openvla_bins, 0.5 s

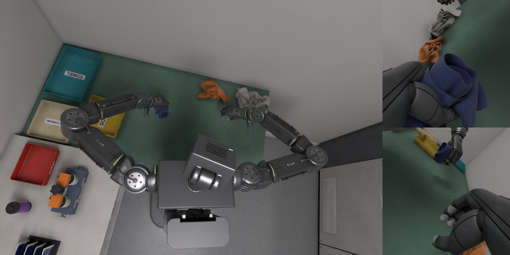R 188 -54 1179, -27 23 94, -89 -43 -15, 22, tips 13 22 105, 18 57 105, 4 57 105, -10 57 102, -23 59 92. L -159 -102 1180, -8 28 96, -92 34 -17, 19, tips 13 -22 105, 18 -54 105, 3 -54 105, -11 -49 103, -23 -50 92. Base. Camera 1213, 11 -30 -95

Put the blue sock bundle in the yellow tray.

128 128 128 128 128 128 71 128 128 128 128 128 128 128 128 128 128 128 128 128 128 128 43 133 114 131 132 121 52 128 128 128 128 128 128 128 128 128 128 128 128 128 128 128 128 128 128
